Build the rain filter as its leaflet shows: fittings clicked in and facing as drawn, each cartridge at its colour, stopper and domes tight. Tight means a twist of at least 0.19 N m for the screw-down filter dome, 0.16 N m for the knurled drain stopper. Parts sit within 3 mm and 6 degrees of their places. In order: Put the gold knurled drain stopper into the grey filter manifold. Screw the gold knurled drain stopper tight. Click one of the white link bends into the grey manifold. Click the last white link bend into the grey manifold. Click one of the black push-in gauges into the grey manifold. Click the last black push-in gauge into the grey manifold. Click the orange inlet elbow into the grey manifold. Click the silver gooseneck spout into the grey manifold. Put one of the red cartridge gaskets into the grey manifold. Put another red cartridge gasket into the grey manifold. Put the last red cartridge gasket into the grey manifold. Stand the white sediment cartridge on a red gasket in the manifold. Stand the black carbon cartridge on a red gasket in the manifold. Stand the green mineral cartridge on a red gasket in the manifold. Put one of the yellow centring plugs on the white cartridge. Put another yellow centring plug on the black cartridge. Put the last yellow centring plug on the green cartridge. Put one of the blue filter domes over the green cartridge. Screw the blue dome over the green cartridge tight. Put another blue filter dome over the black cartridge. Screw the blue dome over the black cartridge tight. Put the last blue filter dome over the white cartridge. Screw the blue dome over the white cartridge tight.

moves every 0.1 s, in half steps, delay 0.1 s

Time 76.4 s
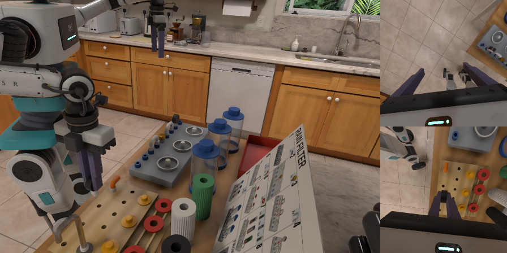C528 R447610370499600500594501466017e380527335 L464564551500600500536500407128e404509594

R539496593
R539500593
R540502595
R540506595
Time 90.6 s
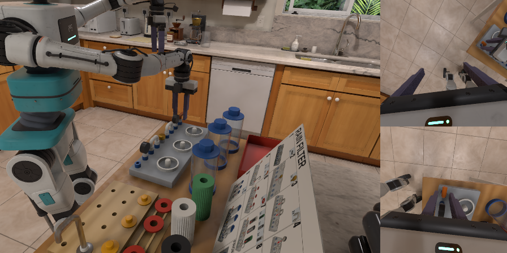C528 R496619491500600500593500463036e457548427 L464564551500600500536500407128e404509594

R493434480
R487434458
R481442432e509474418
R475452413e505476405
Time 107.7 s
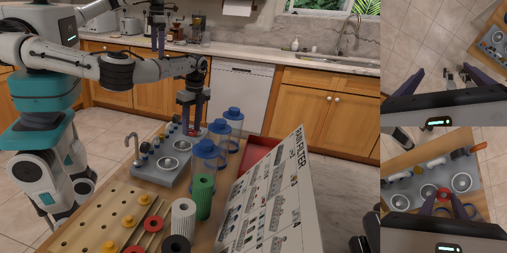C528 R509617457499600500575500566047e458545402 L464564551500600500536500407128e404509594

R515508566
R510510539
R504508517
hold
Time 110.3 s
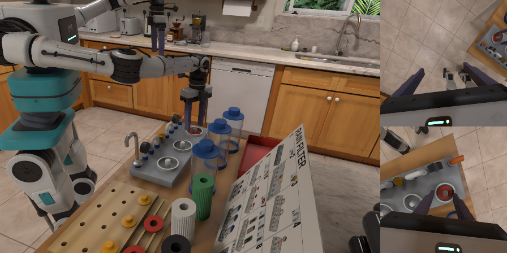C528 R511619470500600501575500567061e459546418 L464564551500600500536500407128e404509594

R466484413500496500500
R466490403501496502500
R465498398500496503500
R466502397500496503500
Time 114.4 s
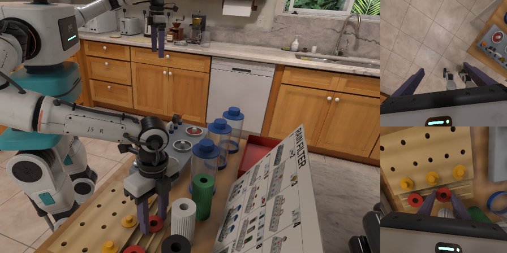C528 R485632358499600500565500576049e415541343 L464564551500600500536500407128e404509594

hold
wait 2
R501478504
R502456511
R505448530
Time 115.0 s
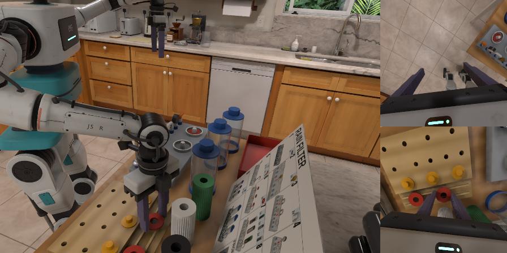C528 R485627359500600500565500576049e414540342 L464564551500600500536500407128e404509594

R510452555
R514460578500502500500
R518470591
R517480596
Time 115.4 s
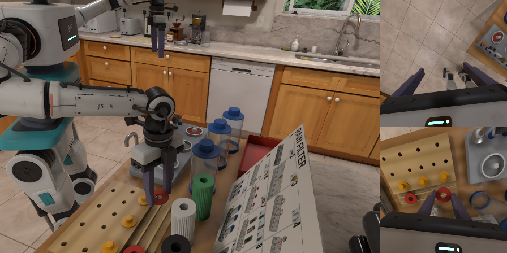C528 R488618371500600500565500576049e417540344 L464564551500600500536500407128e404509594

R517488599501500502500e552500532
R518494601
R517496599
R517498599
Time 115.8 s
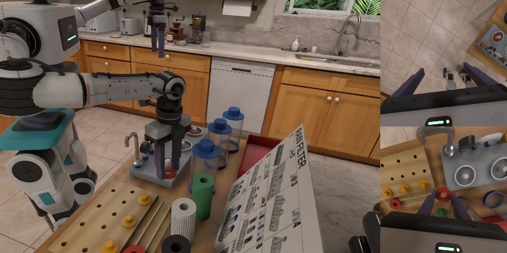C528 R492616393499600500565500576049e428540351 L464564551500600500536500407128e404509594

R517500599
R518502601
R518504601
R519504598502502499500
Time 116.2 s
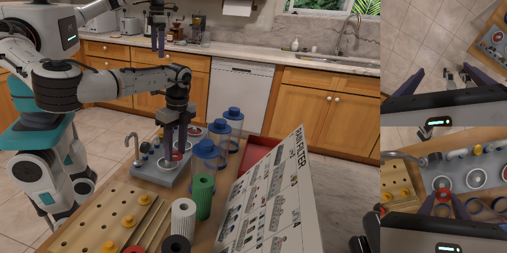C528 R496616418499600500565501576049e443544365 L464564551500600500536500407128e404509594

R517506596e545504567
R516506595
R515506588
R513510563
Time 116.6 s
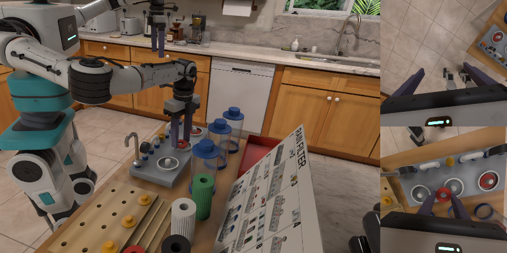C528 R499617436499600500566500575049e450544377 L464564551500600500536500407128e404509594

R507512539
R504508517
R501502504
hold
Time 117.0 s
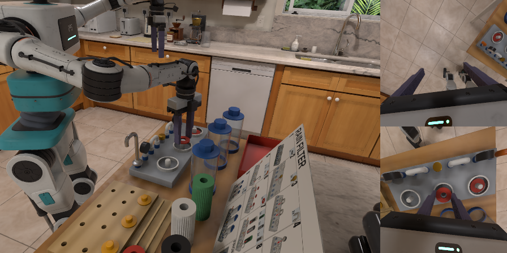C528 R501619443500600501566500575049e454546385 L464564551500600500536500407128e404509594

hold
R500508500
R500518500
R500522500
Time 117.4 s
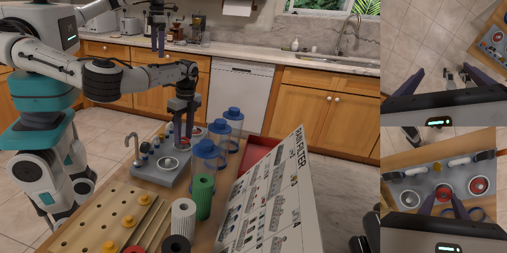C528 R501621443500600501566500575049e453547385 L464564551500600500536500407128e404509594

R500520500
R500512500500502500500
hold
hold
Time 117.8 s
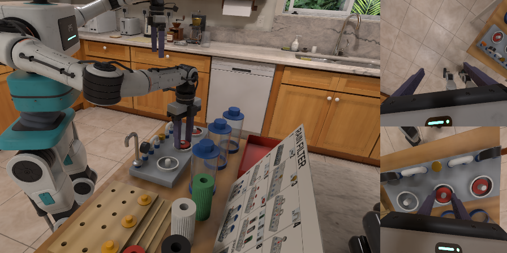C528 R501624443500600501567500574049e453548385 L464564551500600500536500407128e404509594

hold
R500500500498500501514
R500500500498500501512
hold
hold
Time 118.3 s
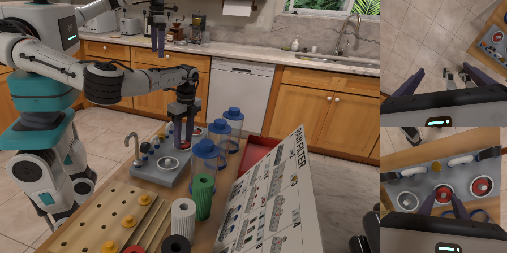C528 R501624443499600500567501574049e454548386 L464564551500600500536500407128e404509594

hold
hold
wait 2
R499484493
R499468480500498500500
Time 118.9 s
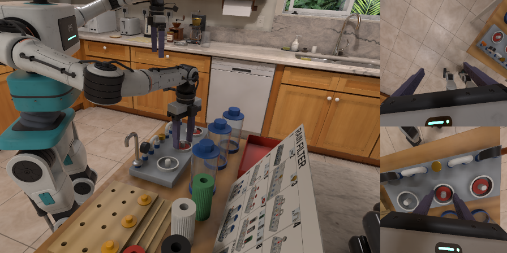C528 R501624443499600500567501574061e453548385 L464564551500600500536500407128e404509594

R498466452
R496474422e474482440
R494484402e464484428
R490492394500498500500e456488425
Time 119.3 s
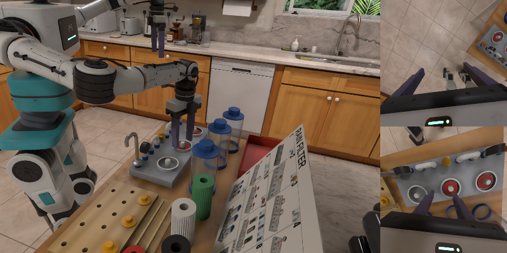C528 R500617433500600500566500575061e450545377 L464564551500600500536500407128e404509594

R485498391e450492427
R485500391e451488434
R482504391
R481504392
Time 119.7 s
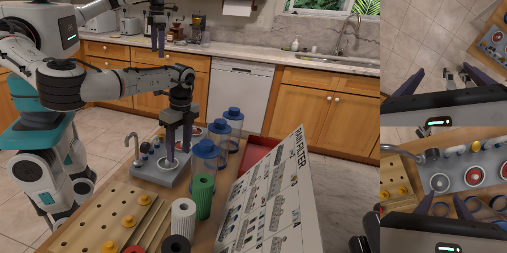C528 R498616410500600500565500576061e440542362 L464564551500600500536500407128e404509594

R478506392
R478508392
R475508392500498500500
R474508393
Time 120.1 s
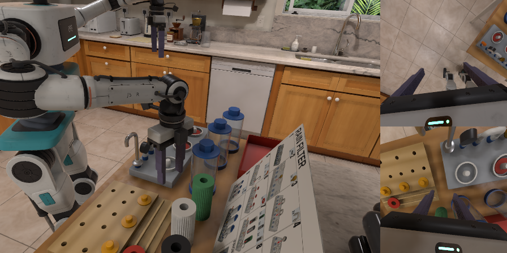C528 R493618386500600500565500576061e427541350 L464564551500600500536500407128e404509594

R472510395
R470512396
R468512396
R466510394
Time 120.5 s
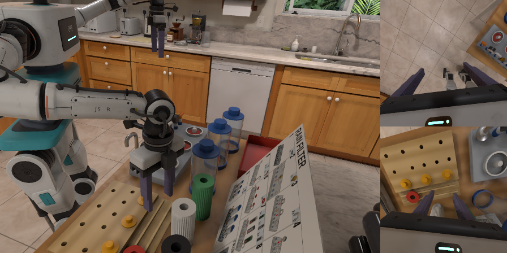C528 R487620363500600501565499576061e415540343 L464564551500600500536500407128e403509594

R466512400498498501500
R467512407
R472514431
R482512458
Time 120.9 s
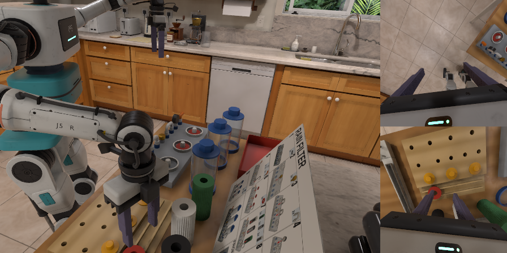C528 R479623341499600500564500577061e406538339 L464564551500600500536500407128e403509594

R491508481
hold
hold
R500500500
R500502500
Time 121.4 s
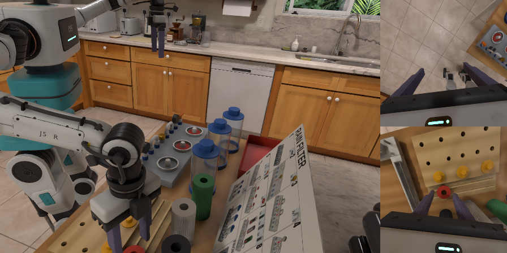C528 R476624335499600500564500577061e404538338 L464564551500600500536500407128e404509594

R500516500
R501530502
R501534502
R500530500
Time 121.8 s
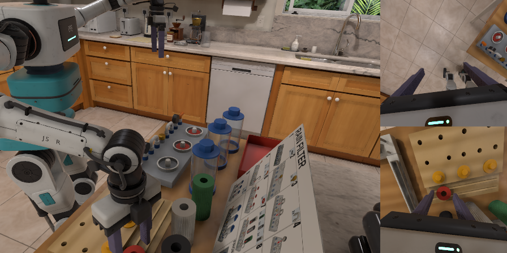C528 R477629335499600500564500577061e405538339 L464564551500600500536500407128e404509594

R500516500
hold
R500500500
hold
R500500500500498500460
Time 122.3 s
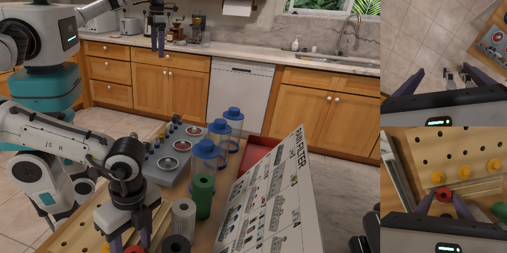C528 R477632335499600500564500577061e406539339 L464564551500600500536500407128e404509594

R500500500500498500460
R500500500500500500460
hold
R500500500500500500460
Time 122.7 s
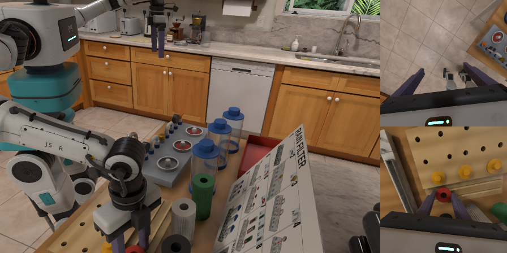C528 R477632335499600500564500577047e406539339 L464564551500600500536500407128e404509594

R500500500500500500490
R500500500500500500490
R500500500500500500490
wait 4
R504488507
R511478519e503490500
R520476544
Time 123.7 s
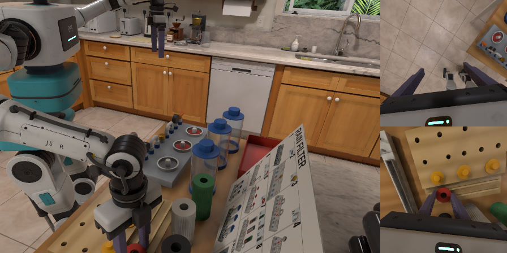C528 R477630336499600500563500577047e406539339 L464564551500600500536500407128e404509594

R529480570500498500500
R531482587
R529478597
R524478601
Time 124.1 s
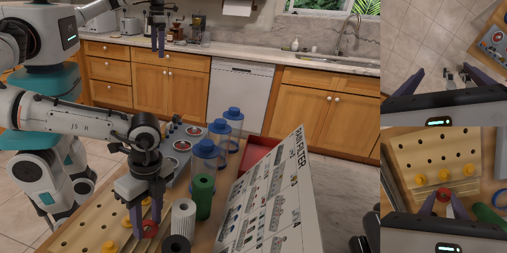C528 R483625352499600500563501578047e411539341 L464564551500600500536500407128e404509594

R520480602
R517482602
R514482602e541502523
R511482604e544498526
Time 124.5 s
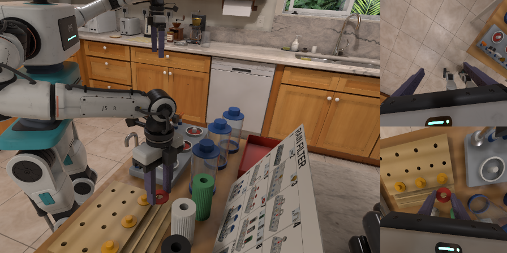C528 R488621374499600500563501578047e419541345 L464564551500600500536500407128e404509594

R508484604503498500500
R505486604
R503488604
R503492598
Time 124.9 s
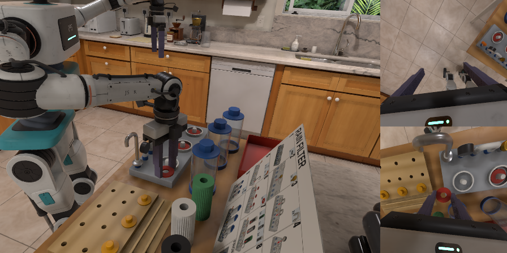C528 R489618397499600500562500578047e429541351 L464564551500600500536500407128e404509594

R501498587
R500510561500498500500
R498518534
R498514513
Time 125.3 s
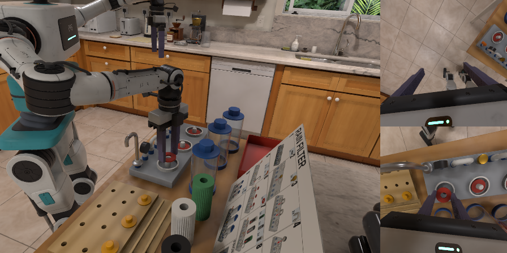C528 R489618413499600500561500579047e437543359 L464564551500600500536500407128e404509594

hold
hold
hold
R500508500
R500518500
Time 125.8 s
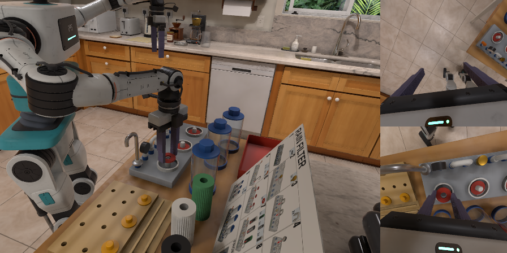C528 R489619414499600500562500579047e438544360 L464564551500600500536500407128e404509594

R500522500
R500520500e501500502
hold
R500502500
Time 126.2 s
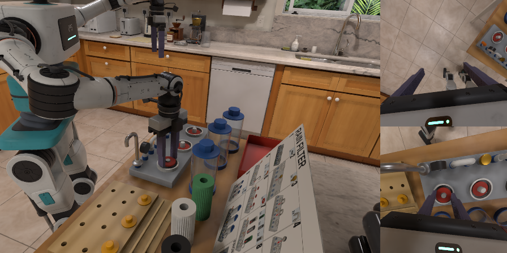C528 R489624414499600500562500579047e438545360 L464564551500600500536500407128e404509594

hold
hold
R500500500500500500514
hold
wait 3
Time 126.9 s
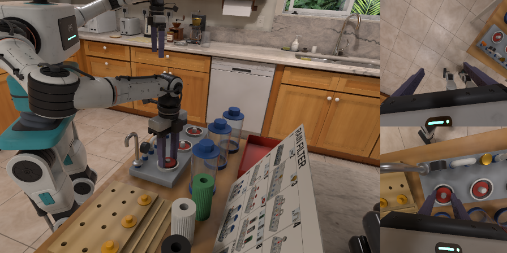C528 R489624414499600500562500579051e438545360 L464564551500600500536500407128e404509594

hold
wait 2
R499476496500500500515
R498450486
R500438463
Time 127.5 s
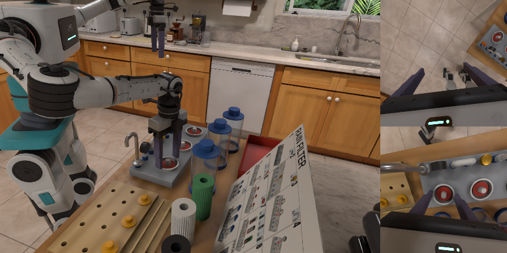C528 R489622414499600500562500579076e438544360 L464564551500600500536500407128e404509594

R499440438
R503448418
R505460405
R511468400500502500500
